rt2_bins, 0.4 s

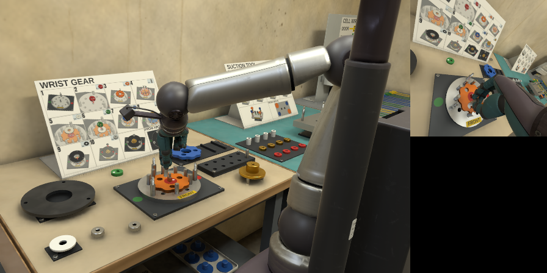R 427 95 958, 5 -4 -100, 80 -59 6, 2, tips 15 38 124, 24 56 126, 6 54 125, -10 42 56, -22 42 51. Base. Camera -242 604 1338, 68 -65 -34, -68 -73 5

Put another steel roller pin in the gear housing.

0 127 131 110 128 128 128 255 127 128 128 128 128 128 128 129 129 128 129 128 128 128 128 128 128 128
